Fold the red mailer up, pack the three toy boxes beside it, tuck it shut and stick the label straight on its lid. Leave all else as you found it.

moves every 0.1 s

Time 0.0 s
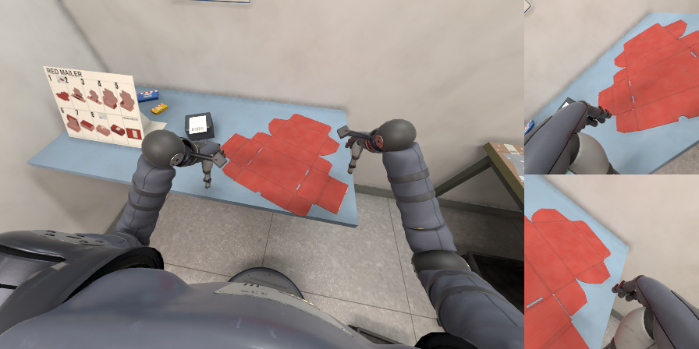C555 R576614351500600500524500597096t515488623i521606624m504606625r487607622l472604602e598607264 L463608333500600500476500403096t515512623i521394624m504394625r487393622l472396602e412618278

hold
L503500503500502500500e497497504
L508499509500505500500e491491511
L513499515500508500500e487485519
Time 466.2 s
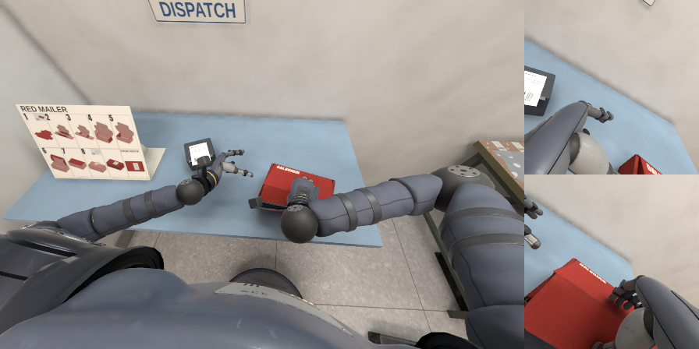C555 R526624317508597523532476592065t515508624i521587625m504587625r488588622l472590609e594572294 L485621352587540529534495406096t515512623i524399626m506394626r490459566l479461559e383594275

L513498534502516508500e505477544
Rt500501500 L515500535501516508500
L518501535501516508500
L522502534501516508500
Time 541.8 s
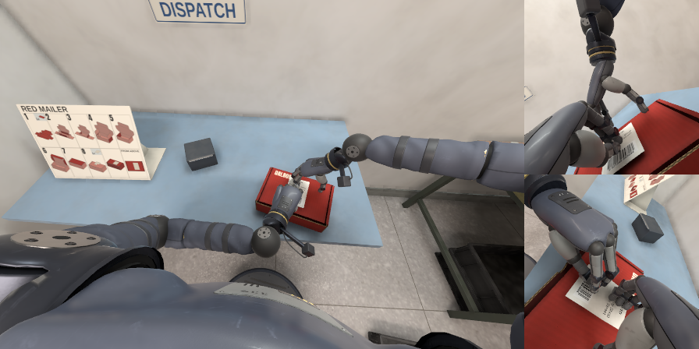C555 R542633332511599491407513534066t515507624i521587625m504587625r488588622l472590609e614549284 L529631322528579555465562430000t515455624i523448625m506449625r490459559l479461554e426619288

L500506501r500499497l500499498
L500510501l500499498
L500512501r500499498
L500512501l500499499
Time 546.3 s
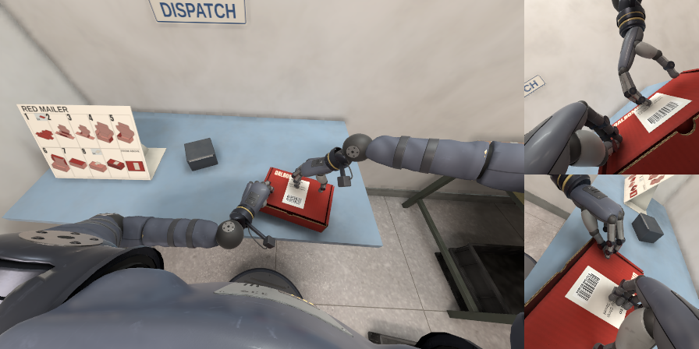C555 R542633332511599491407514534066t515507624i521587625m504588626r488588622l472590609e614549284 L505636328529578556465563430000t516451622i524446626m506447625r490457556l478458551e402609285

hold
R501508500 L501508503
R501509500m501507501
hold
R501508500 L501508503
hold
R501508499
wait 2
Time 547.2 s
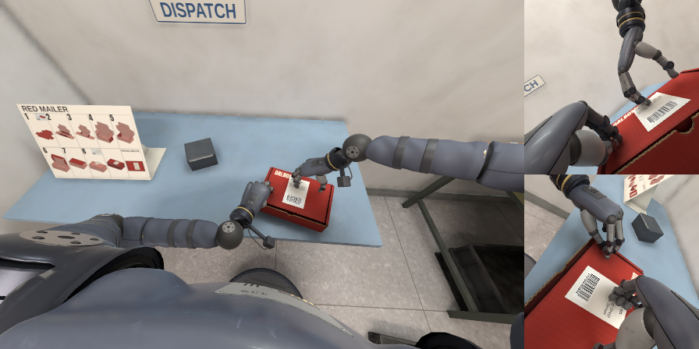C555 R542633332511599491407513534066t515507624i521587625m504587625r488588622l472590609e614549284 L506636328529578556465563430000t515450622i524445626m506447626r490457556l478458551e402609285

hold
R501507498
R500506497499499498500
R499506496m501507502
R498506495499499498500
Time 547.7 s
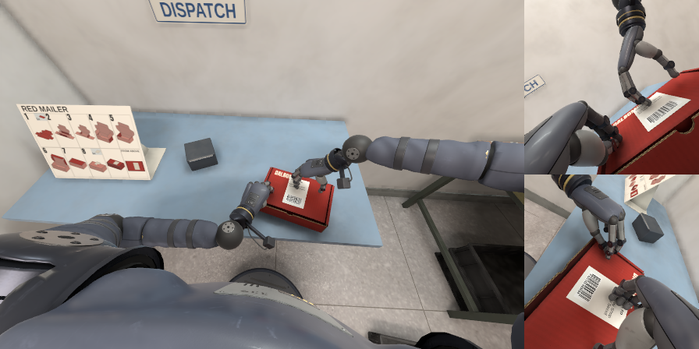C555 R542633331512599493407514534066t515507624i521587625m503588625r488588622l472590609e614548284 L505636328529578556465563430000t515450622i524445626m506447626r490457556l478458551e402609284

R498505494500500498500
R498505494
R499506495499499498500m502505501
R499506495500499498500
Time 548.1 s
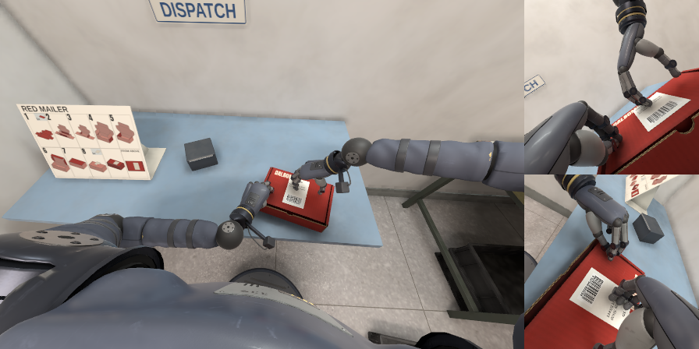C555 R541632330513599495407514535067t515507624i521587625m503590626r488588622l472590609e615547284 L505636328529578556465563430000t515450622i524445626m506447626r490457556l478458551e402609284

R498505494m502503500
R498505495500500498500m502502500
R499505496
R500505498499499499500m502500501
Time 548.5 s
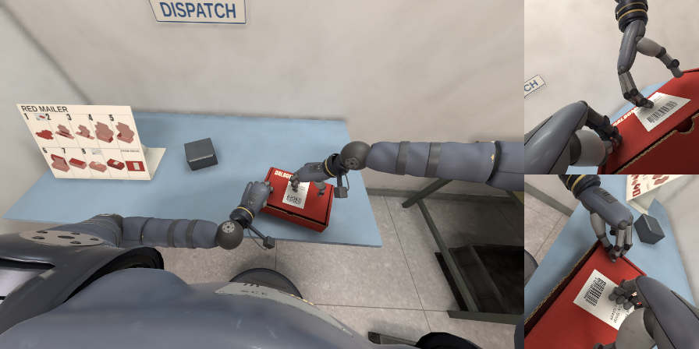C555 R540633328514599497408514535067t515507624i521587625m504591625r488588622l472590609e615546283 L506636328529578556465563430000t516450622i524445626m506447626r490457556l478458551e402609284

Rm502500501
Rm501499501
hold
R500505498m501498500
R499506496
R498506494m501498500
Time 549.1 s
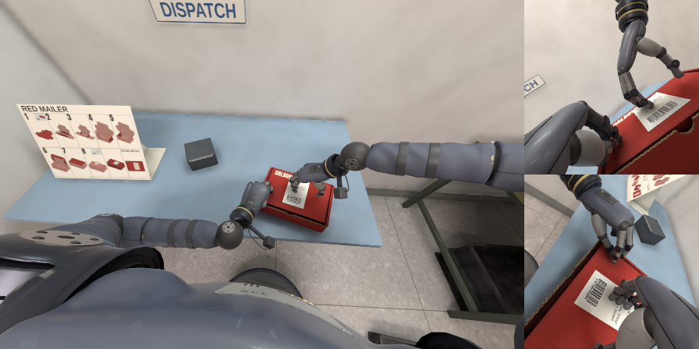C555 R540633327514599497407514535066t515507624i521587625m505588625r488588622l472590609e615546283 L506636328529578556465563430000t516450622i524445626m506447626r490457556l478458551e402609284

R498506492499500499500m500498501
R497506490500500498500
R497506489
R498506488m500501501
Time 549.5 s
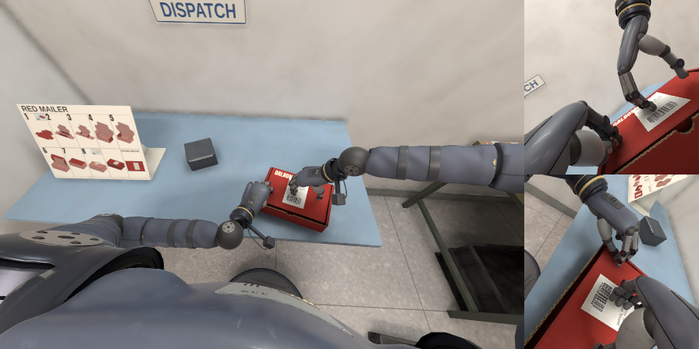C555 R538633324515599499408514536064t515507624i521587625m504585625r488588622l472590609e615545283 L506636328529578556465563430000t516450622i524445626m506447626r490457556l478458551e402609284

R499506488500499499500m500502501
R500506488i501500501
R500506487m500503501
R501506488
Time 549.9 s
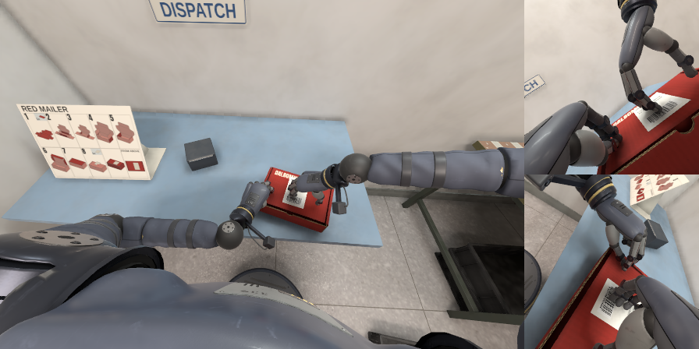C555 R537633319514599500407513535065t515507624i520588625m504586626r488588622l472590609e616545282 L506636328529578556465563430000t516450622i524445626m506447626r490457556l478458551e402609284

R502507488
R504507489m501502500
R508506490
R512506493i501498500
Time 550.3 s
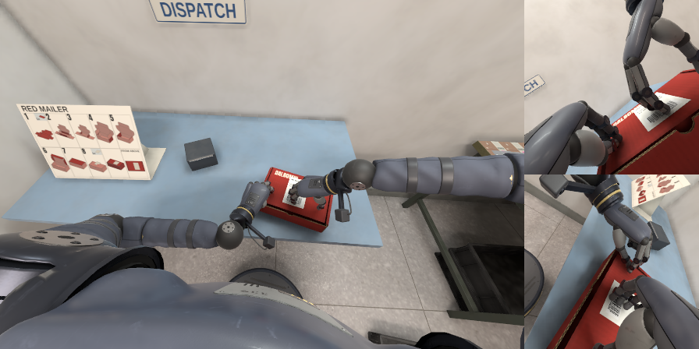C555 R538633315514599500407513535068t515507624i521589626m504589626r488588622l472590609e619545279 L506636328529578556465563430000t516450622i524445626m506447626r490457556l478458551e402609284

R514506494
R513506496i501496500m500498500
R509506498m500497500
R504506501m500495500
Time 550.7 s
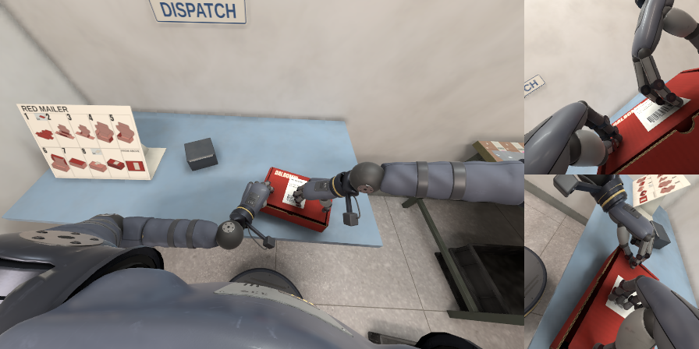C555 R542633314514599500407513535068t515507624i522588625m504590625r488588622l472590609e621545276 L506636328529578556465563430000t516450622i524445626m506447626r490457556l478458551e402609284

R498506503i500497500
R493506504m500496500
R490505505
R488505506499500498500i499503500
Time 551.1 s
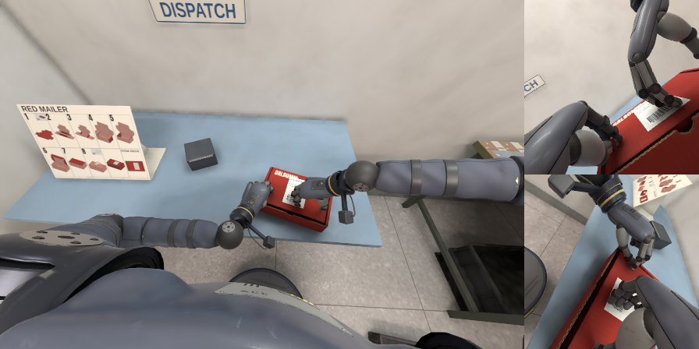C555 R539634315514599500407514535060t515507624i521579625m505584625r488588622l472590609e619546279 L505636328529578556465563430000t515450622i524445626m506447626r490457556l478458551e401609284

R488505506i500507501m499502501
R488505506i500510500m499503501
R487505505i500512500m499505501
R487505505i500513500 Lt500499500i499506498m500505498r500500501l501500501
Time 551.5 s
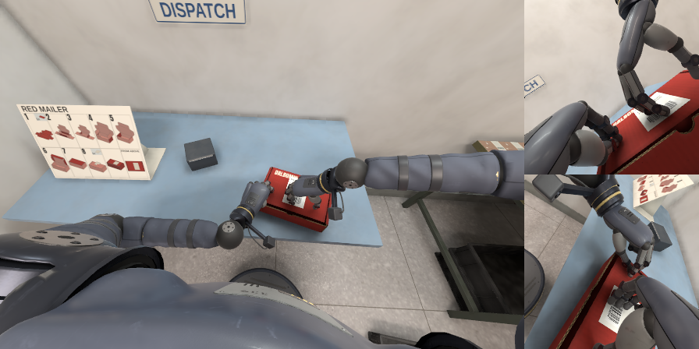C555 R534634316515599500407514535060t515507624i521581625m504583625r488588622l472590609e615546283 L505636328529578556465563430000t515450622i524445626m506447626r490457556l478458551e401609285

R488505505i500513500m500506501 Ll501500502
R491505506i500512500m500506501 Lt500498499i498507497m499506497
R495505506i500512500 Lt500496499m499507497
R499505508i500511499m500505500 Lt500496498i498508497l500500499
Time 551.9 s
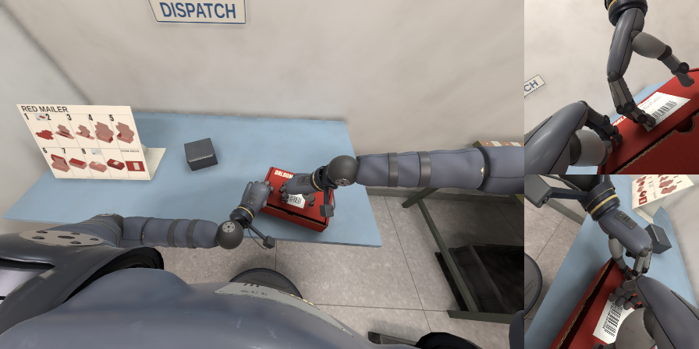C555 R530633318515599500407514535065t515507624i521586625m504587625r488588622l472590609e612547286 L505636328529578556465563430000t515449622i524445626m506446626r490457557l479458552e402609285

R502505511 Lt500499500i499506498m500505498l500500499
R504505514m500503500 L501508502r500500501l500501500
R504505514 Ll500501502
R505504514i500499500m499501501 Lr500501502
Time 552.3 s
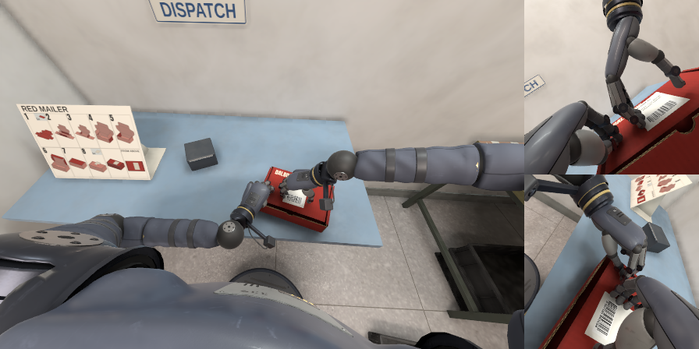C555 R530633322515599499407514534070t515507624i521595625m505589625r488588622l472590609e611547287 L506636328529578556465563430000t516449622i525445626m506446626r490458558l478459552e402609284

R506504515i500497501
R507504514i500495501
R507505511i499495501m499501501
R509505507i499494501
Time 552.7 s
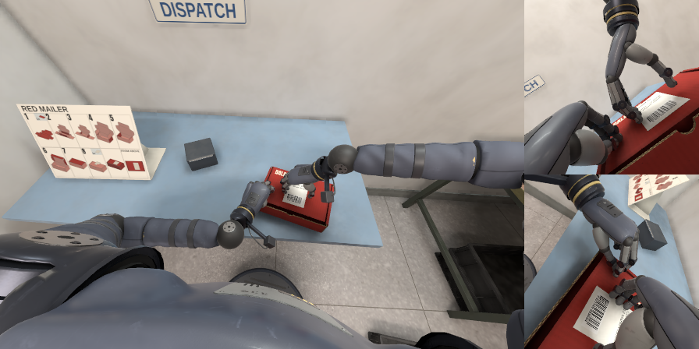C555 R532633327514599500407514534069t515506624i522592625m504588625r488588622l472590609e611547287 L506636328529578556465563431000t516449622i525445626m506446626r490459559l478459554e402609284

R511505503i499494500 L500508500
R513506500i499493500m499500501
R515506497i498490500
R516506496i499493500m499497501
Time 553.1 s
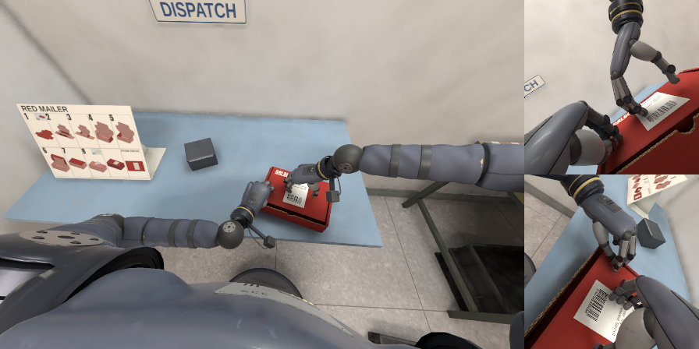C555 R536633327514599500407513535068t515506624i521586625m504592625r488588622l472590609e614548284 L506636328529578556465563431000t516449622i525445626m506445626r490459559l478459554e402609284

R515507495i500499500m500495501
R515507495i501502500m500494501
R515506495m500493501
R516506495i500502500m501493501
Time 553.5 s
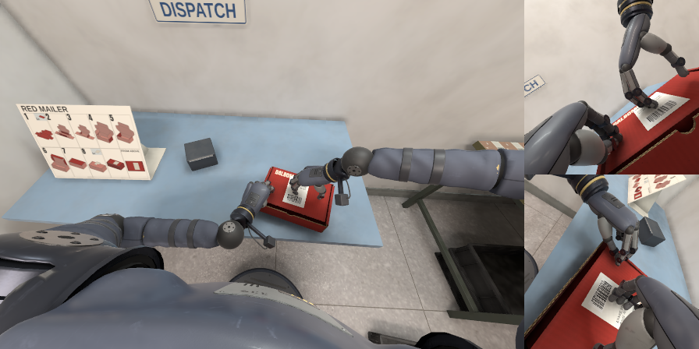C555 R540633325514599501407513535067t515506624i521586625m503590625r488588622l472590609e617548281 L506636328529578556465563431000t516449622i525445626m506445626r490459559l478459554e402609284

R515506495
R514506495i500501500m501494500
R512506496m500495500
R511506500
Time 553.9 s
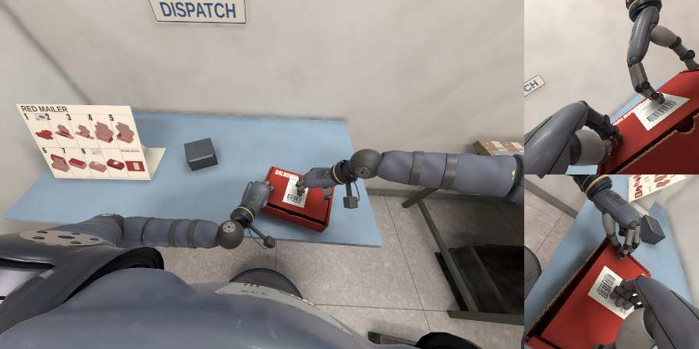C555 R545633323514599500407513535067t515506624i521593625m504584626r488588622l472590609e620548277 L506636328529578556465563431000t516449622i525445626m506445626r490459559l478459554e402609284

R510506504i500493501m500501500
R509506508i500490501m500503500
R509505512i498487502m500504500
R509506513i498487501
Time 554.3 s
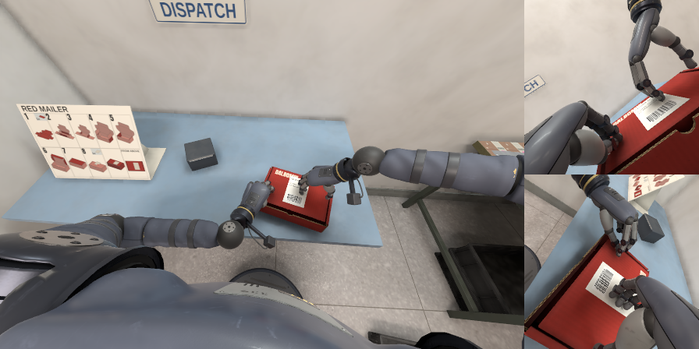C555 R547633326514599500407513535067t515506624i523591625m504586626r488588622l472590609e621548277 L506636328529578556465563431000t516449622i525445626m506445626r490459559l478459554e402609284

R508506514i498489501
R507506514i498492500
R506506513i498495500
R504505510i498498500
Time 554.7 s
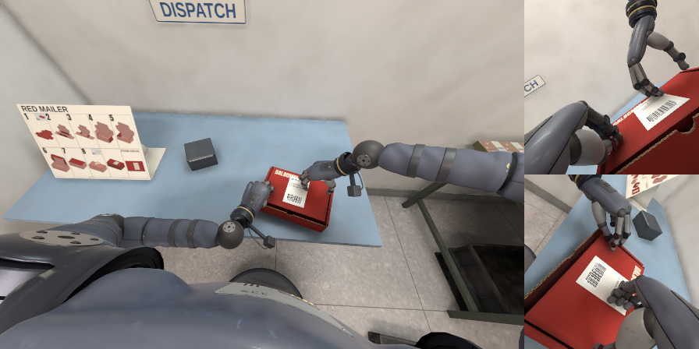C555 R549633331514599499407514534062t515506624i522581626m504587625r488588622l472590609e620549278 L506636328529578556465563431000t516449622i525445626m506445626r490459559l478459554e402609284

R501505508i498501500
R497505507i498503500
R493505507i499506500
R490505506i499508500m499504501
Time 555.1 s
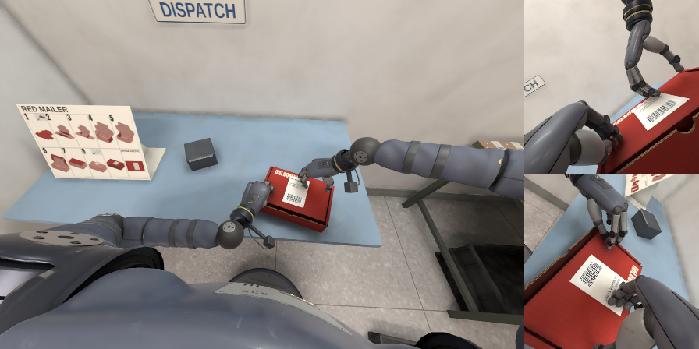C555 R547633333515599499407514535060t515507624i520578625m504584625r488588622l472590609e617550280 L505636328529578556465563431000t516449622i525445626m506445626r490459559l478459554e402609284

R487505505i500510500
R487505505i500511500m500505501
R487506504i501512500m500505501
R489506504i501511500m500506501
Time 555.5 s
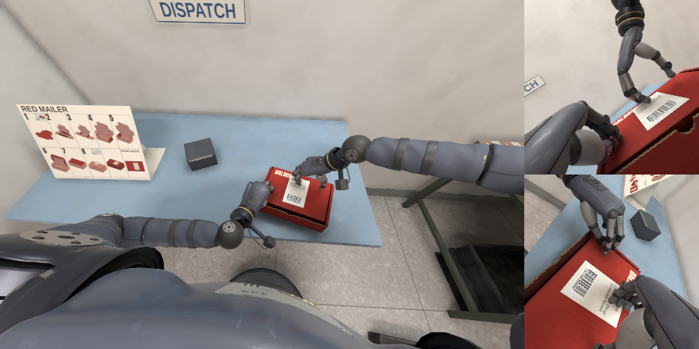C555 R542633335515599500407514535062t515507624i520582625m504585625r488588622l472590609e614550284 L505636328529578556465563431000t516449622i525445626m506445626r490459559l478459554e402609284

R489506504i501512500
R490506504i501511499m500506500 L500509501
R490506504i501510499
R491506504i501509499 L500508501
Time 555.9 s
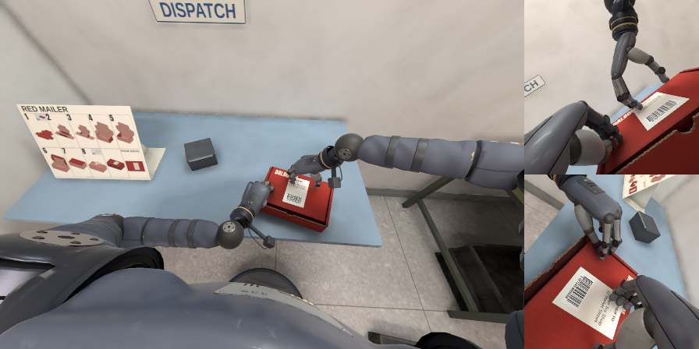C555 R538633337515599500407514535067t515507624i520588625m504588625r488588622l472590609e611550287 L505636329529577556465563431000t516449622i525445626m506445626r490459559l478459554e402609284

R493505503i501507500
R496505502i501506500
Ri501505500m500502501
Rm500501501
Ri501504500m500500501
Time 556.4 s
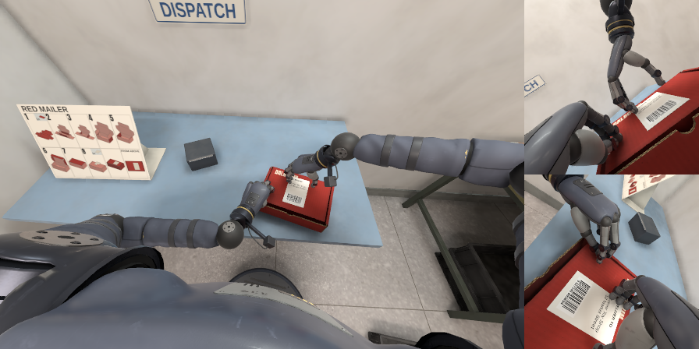C555 R536633337515599500407514535068t515506624i521590625m504589625r488588622l472590609e610551288 L505636328529578556465563431000t516449622i525445626m506445626r490459559l478459554e402609284

hold
Ri500503500m500500501 L500500502499500500500
Ri500502500 L501500501499500501500
Ri500502500m500500501 L501496501499500501500
Ri500501500 L500488501t500497499i498506498m500505498
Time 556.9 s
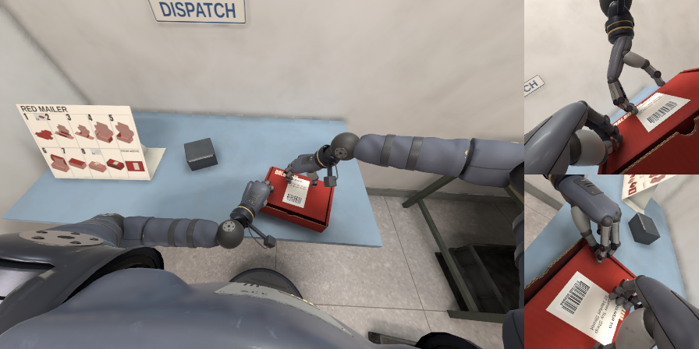C555 R536633337515599500407514535067t515506624i522589625m504588626r488588622l472590609e610550287 L506635328528578555465562430000t516452623i525446626m506447626r490459559l478459554e402609284

Rm500499500 L500486502t500495498i498506498m500506497r500499499l501500499
L500492501t500493497i498507498r499499498l501499499
R501506500i500501500 Ll500499498
Ri499500500 Lr500499498
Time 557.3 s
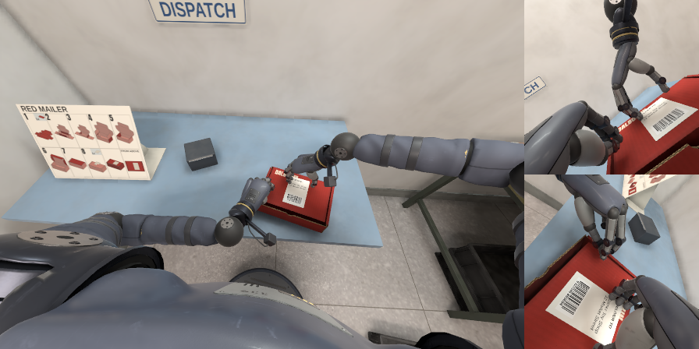C555 R536633337514599500407514535067t515506624i522589625m504587625r488588622l472590609e610551287 L506631328528578555465562430000t516452623i524447626m507448625r490458557l478459552e402609285

hold
Ll500500499
L500499501t500494498i498506498
Ri499500500 L499492501498499501500t499509503i501493502m500491502r500501501l501501501
L498484502497498501500t499538505i503470503m501470504r500502506l501502505
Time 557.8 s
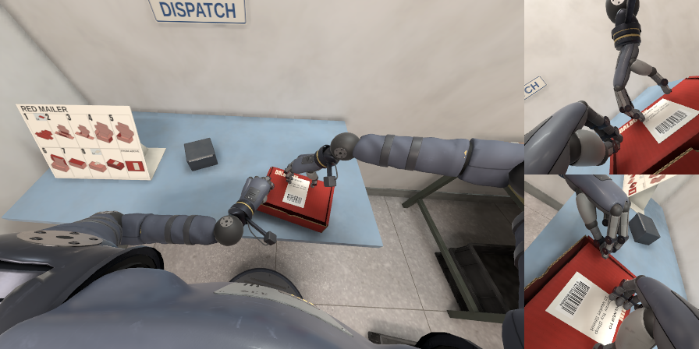C555 R536633337514599500407514535066t515506624i521588625m504587625r488588622l472590609e610551287 L505629328527580554465561429000t516455624i525444627m507444626r490458557l478459552e402608286

Ri499499500 L497480505497497501500t499549502i502454500m501451501r500502508l501502507e502495511
Ri499499501 L495479508497497502500t500550497i499458497m499460499r500501505l500501504
L493480510496497502500i497474495m499474496l500500502
Ri499498501 L490481511496497502500m499489497r500500502l500500502
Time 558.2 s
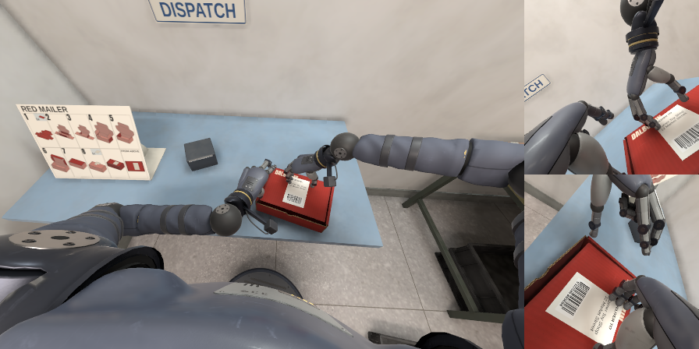C555 R535633337514599500407513535066t515506624i521588626m504587626r488588622l472590609e610551287 L502620331523583551467556424096t515509624i525397625m506397626r490459563l479461557e402606290

L487482514497497501500
L486483517497497501500
L485485518497497502500t500501500m500499500r500501501l500500501
L485486517497497502500
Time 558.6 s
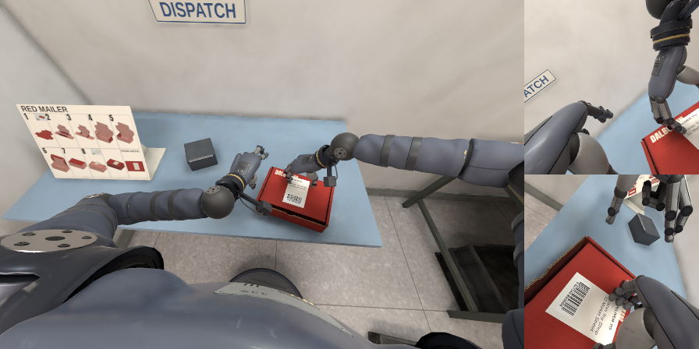C555 R535633337514599500407513535066t515506624i521587626m504587626r488588622l472590609e610551287 L496613338519585548469552420096t515512623i524396625m506394625r490460566l479461559e399601294

Ri500499500 L487490514498498501500
L491493510498498500500
L495496506
Ri500498500
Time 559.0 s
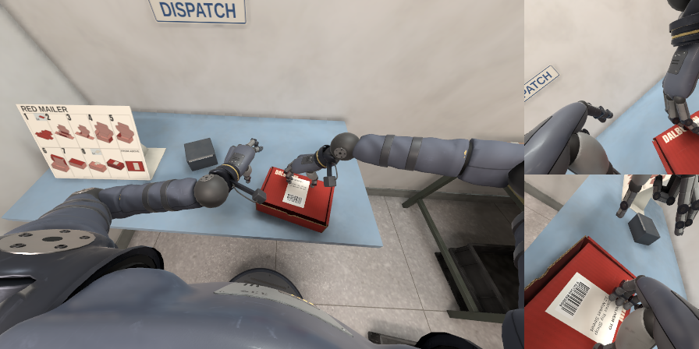C555 R535633337514599500407513535066t515506624i521587626m504587626r488588622l472590609e610551287 L492610341518587547471550418096t515512623i524396625m506394625r490460566l479461559e396597295

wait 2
R502506499i500498500
R502506497
R502506496
R502506495
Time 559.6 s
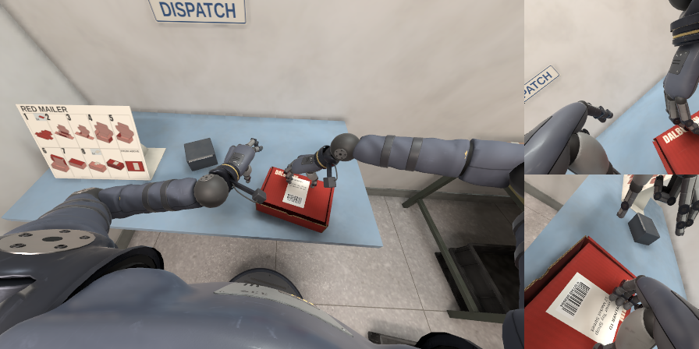C555 R535633336514599500407513535066t515506624i520588625m504587625r488588622l472590609e610551287 L492610341518587547471550418096t515512623i524396625m506394625r490460566l479461559e396596295

R501506493
R501506492i501497500
R501506493
R501506494i502498500
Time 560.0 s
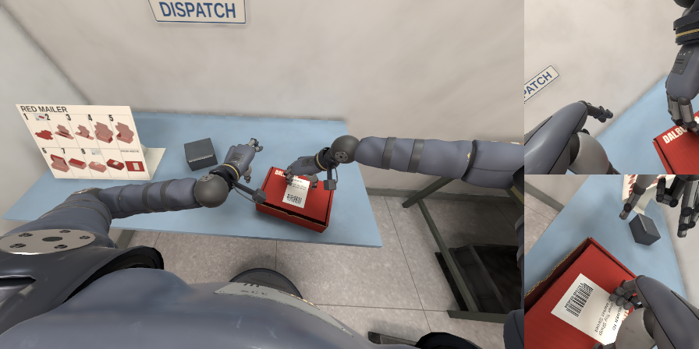C555 R535633335514599500407513535065t515506624i520587625m504587625r488588622l472590609e611550286 L492610341518587547471550418096t515512623i524396625m506394625r490460566l479461559e396596295

R501506494
Rm500501500
hold
Ri502499501
hold
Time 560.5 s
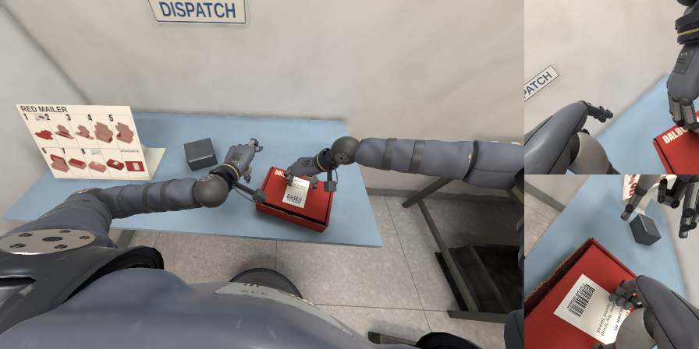C555 R535633334514599500407513535065t515506624i521586625m504587625r488588622l472590609e611550286 L492610341518587547471550418096t515512623i524396625m506394625r490460566l479461559e396596295

R500498500499500499500t500493500i502507501m501508500r500507500l500506498
R501495498499500498500t500485500i502518500m501516500r500513500l501508496
R502489498t500483499i501518499m500518500r500515500l500513494
R504482497t500488499i499510499
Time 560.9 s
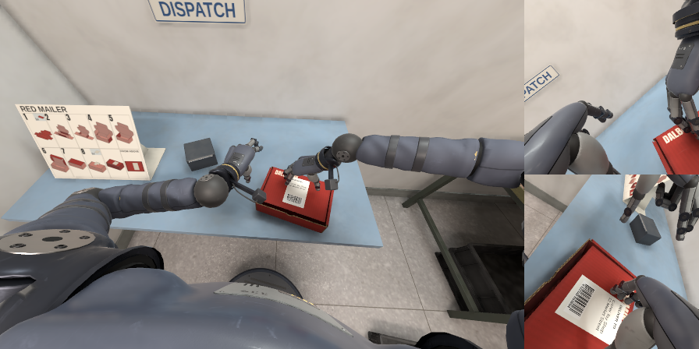C555 R536630333516599499408515535096t515491624i523604625m504604625r487601622l473598605e611549286 L492610341518587547471550418096t515512623i524396625m506394625r490460566l479461559e396596295

R506478498499499500500i498504499r500507499l499509496
R507479498m500501500
R510481498498500500500
R514481498497500501500
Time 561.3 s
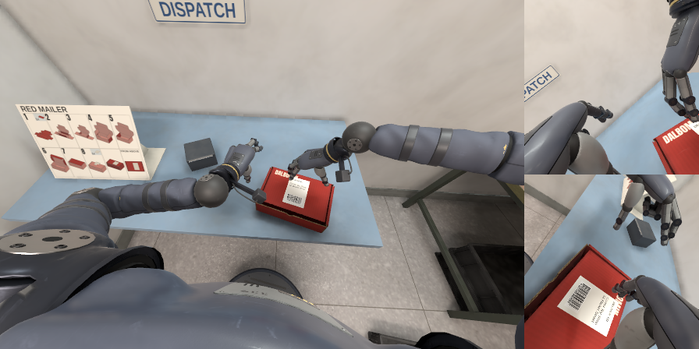C555 R540621332516599497407516535096t515488623i521606624m504606625r487606621l473603603e615545282 L492610341518587547471550418096t515512623i524396625m506394625r490460566l479461559e396596295

R517482497497500501500e511492488
R521483496
R524485496498500501500
R527487495497500501500
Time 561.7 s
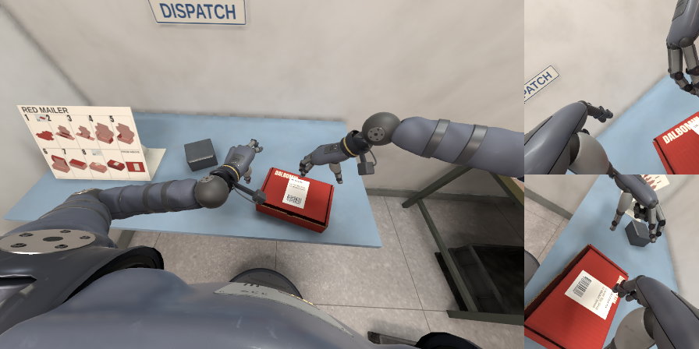C555 R549615331514599494407515534096t515488623i521606624m504606625r487606621l473603603e620543276 L492611341518587547471550418096t515512623i524396625m506394625r490460566l479461559e396597295

R530488495
R533489494498500500500
R534491493497500501500e514499478
R534494493
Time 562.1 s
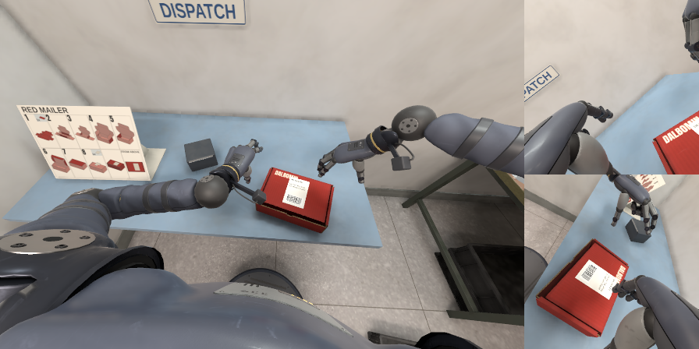C555 R563610328513599491407515534096t515488623i521606624m504606625r487606621l473603603e627543267 L492611341518587547471550418096t515512623i524396625m506394625r490460566l479461559e396597295

R531496494498500500500
R526498495
R517499496499500500500
hold
